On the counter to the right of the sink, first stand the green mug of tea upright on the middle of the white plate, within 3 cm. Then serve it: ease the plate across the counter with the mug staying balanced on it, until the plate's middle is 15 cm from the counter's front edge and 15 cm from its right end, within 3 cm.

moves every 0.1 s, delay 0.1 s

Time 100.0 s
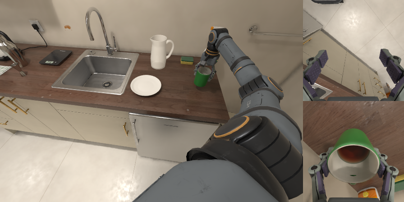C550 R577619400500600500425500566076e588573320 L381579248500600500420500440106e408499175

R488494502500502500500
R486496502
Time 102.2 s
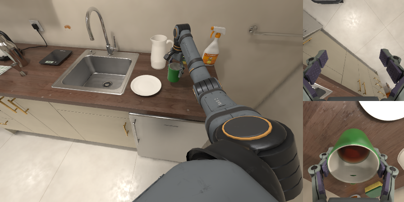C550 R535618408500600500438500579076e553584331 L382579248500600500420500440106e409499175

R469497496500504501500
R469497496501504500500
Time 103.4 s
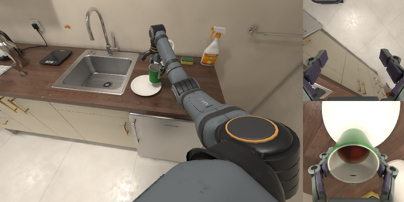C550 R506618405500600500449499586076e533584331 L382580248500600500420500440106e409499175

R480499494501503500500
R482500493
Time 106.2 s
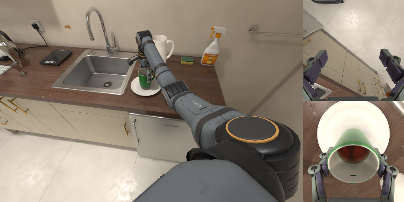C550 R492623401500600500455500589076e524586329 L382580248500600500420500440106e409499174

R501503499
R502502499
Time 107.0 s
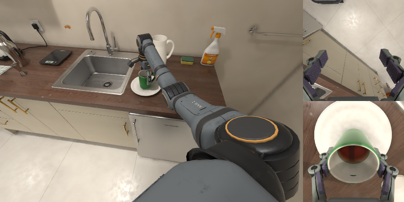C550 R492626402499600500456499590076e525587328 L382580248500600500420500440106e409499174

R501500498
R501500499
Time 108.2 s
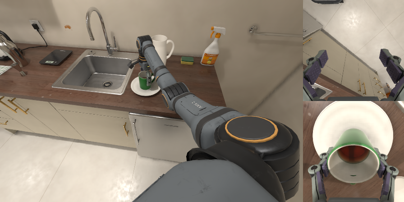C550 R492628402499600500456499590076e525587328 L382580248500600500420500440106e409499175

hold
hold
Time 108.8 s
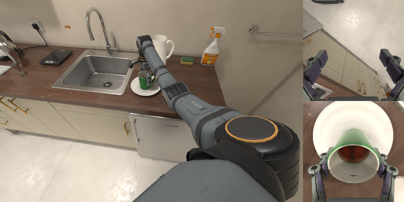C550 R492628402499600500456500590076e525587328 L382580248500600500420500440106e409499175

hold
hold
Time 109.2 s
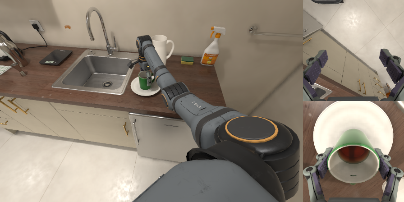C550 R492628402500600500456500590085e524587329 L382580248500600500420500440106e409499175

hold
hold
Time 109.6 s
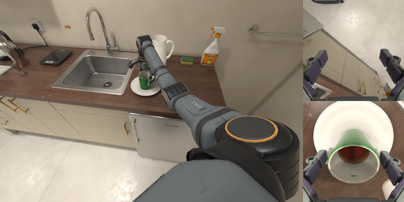C550 R492628402500600500456500590106e524587328 L382580248500600500420500440106e409499175

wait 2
R500499498
R498498498
R495498496
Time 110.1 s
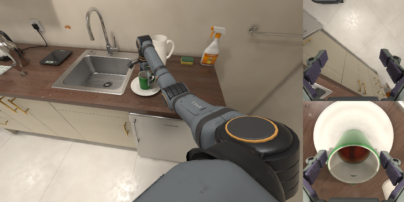C550 R492628402500600500456500590106e524587328 L382580248500600500420500440106e409499175

R492498495
R489499493
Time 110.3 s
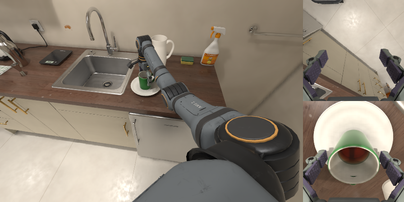C550 R491628401500600500456500590106e524587328 L382580248500600500420500440106e409499175

R487499492
R484499491500501500500
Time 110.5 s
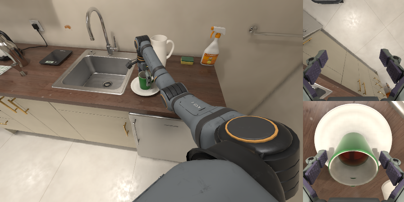C550 R489628401500600500456500590106e523587328 L382580248500600500420500440106e409499175

R482499490
R479499489
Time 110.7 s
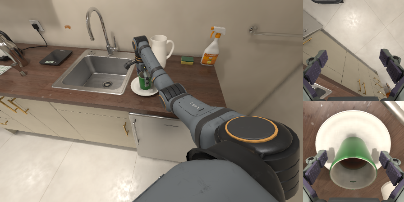C550 R487628399500600500456500590106e522588327 L382580248500600500420500440106e409499175

R478499489
R478499489
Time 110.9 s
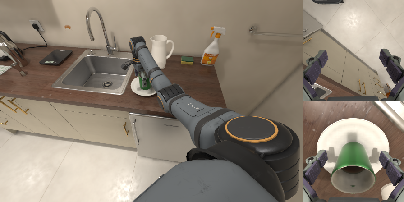C550 R483628398500600500456500590106e519588326 L382580248500600500420500440106e409499175

R479499489500501500500
R480499489
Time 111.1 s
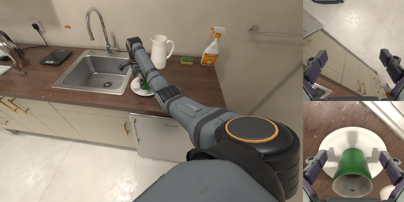C550 R479628396500600500456500590106e517588326 L382580248500600500420500440106e409499175

R481499489500501500476
R482500490
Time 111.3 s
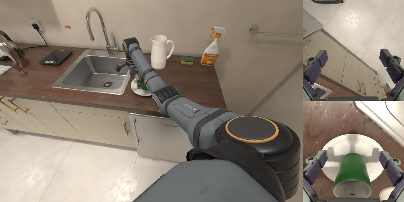C550 R476628394500600500457500590106e515588325 L382580248500600500420500440106e409499175

R483502491
R485504493
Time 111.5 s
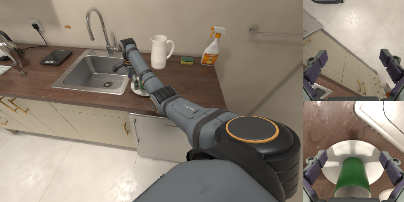C550 R472628393500600500457500590106e513588324 L382580248500600500420500440106e409499175

R488506494
R492508495
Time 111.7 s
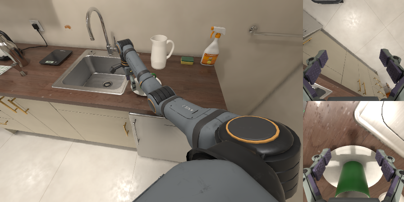C550 R469629391500600500457500590088e511587323 L382580248500600500420500440106e409499175

R495510496
R498512497
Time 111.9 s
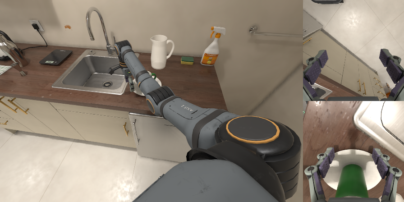C550 R468630391500600500457500590082e510587323 L382580248500600500420500440106e409499175

R500512499
R501512499
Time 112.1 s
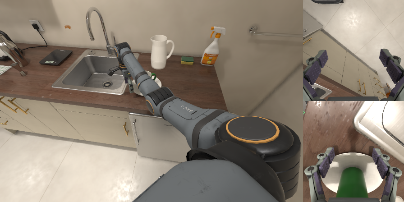C550 R467632390500600500457500590082e510588322 L382580248500600500420500440106e409499175

R502511499
R502509499
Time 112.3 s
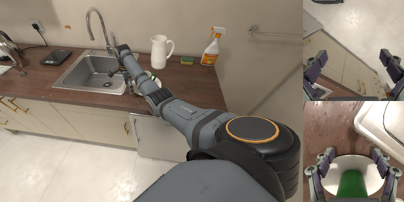C550 R467635390500600500457500590082e510588322 L382580248500600500420500440106e409499175

R502508499
R502506499
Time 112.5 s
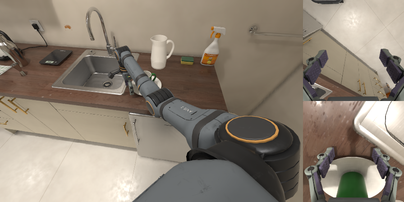C550 R467636390500600500457500590082e510588322 L382580248500600500420500440106e409499175

R502504499
hold
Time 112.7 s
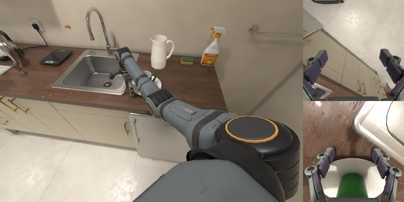C550 R467638390500600500457500590082e510589322 L382580248500600500420500440106e409499175

hold
hold
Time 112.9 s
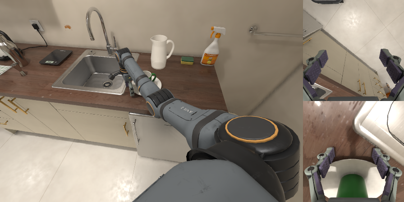C550 R467638390500600500457500590082e510589322 L382580248500600500420500440106e409499175

R502501500501501500500
R502503500
R503505500
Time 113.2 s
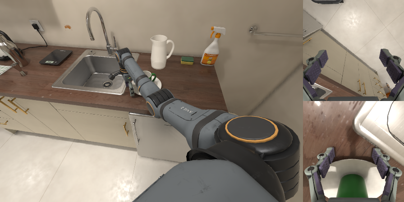C550 R467638390500600500458500591082e510589321 L382580248500600500420500440106e409499175

R503505500
R504504500
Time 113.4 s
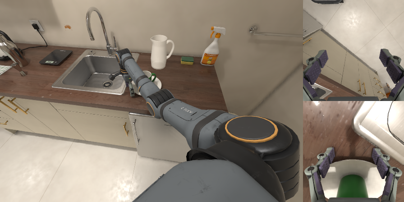C550 R467639391500600501458499591082e510589321 L382580248500600500420500440106e409499175

R505503500
R506502501
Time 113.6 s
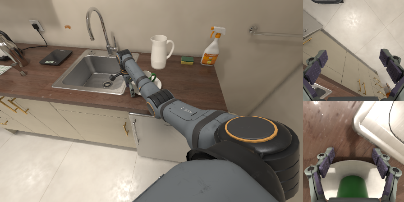C550 R468640391500600501458500591082e511590321 L382580248500600500420500440106e409499175

R506501501
R505500502500501500500
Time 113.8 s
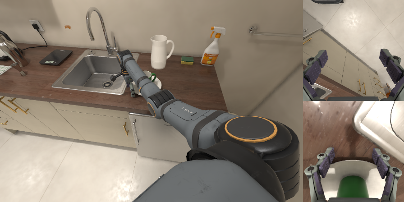C550 R468641391500600501458500591082e511590321 L382580248500600500420500440106e409499175

R505500502
R505500502500502500500
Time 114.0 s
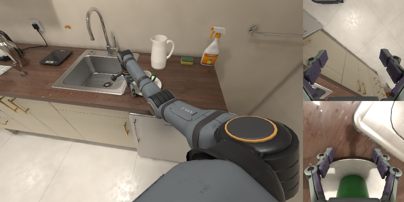C550 R469641391500600500458500591082e512590322 L382580248500600500420500440106e409499175

R505500503
R506500504501503500500
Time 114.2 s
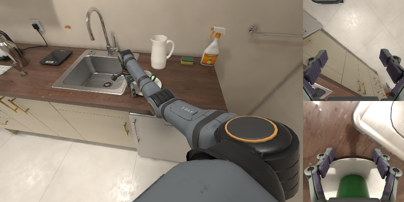C550 R469641392500600500459500591082e512590322 L382580248500600500420500440106e409499175

R508500505501503500500
R510500505501504500500
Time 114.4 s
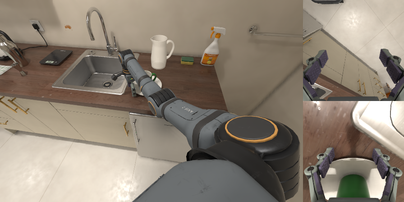C550 R470641392500600500460500592083e512589323 L382580248500600500420500440106e409499175

R511500506500505500500
R513500506500506500500
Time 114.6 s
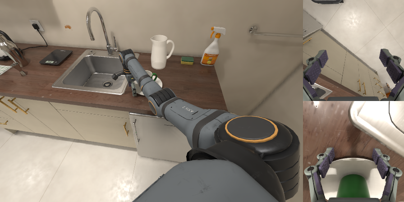C550 R471641393500600501462499593083e513589323 L382580248500600500420500440106e409499175

R513500507500506500500
R514500507500507500500
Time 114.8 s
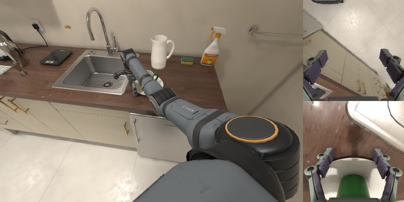C550 R472641394500600500466500594082e513588324 L382580248500600500420500440106e409499175

R514500507500507500500
R515500507500508500500
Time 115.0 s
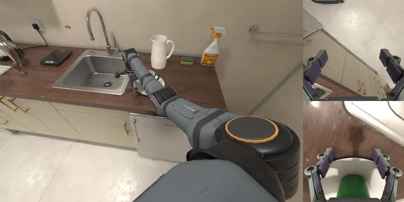C550 R474641395500600500469500595083e514588324 L382580248500600500420500440106e409499175

R515500507501507500500
R515500506501507500500
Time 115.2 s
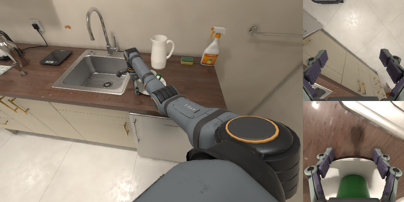C550 R476641397500600500473500596082e515588325 L382580248500600500420500440106e409499175

R516500506501507500500
R517500506500507500500
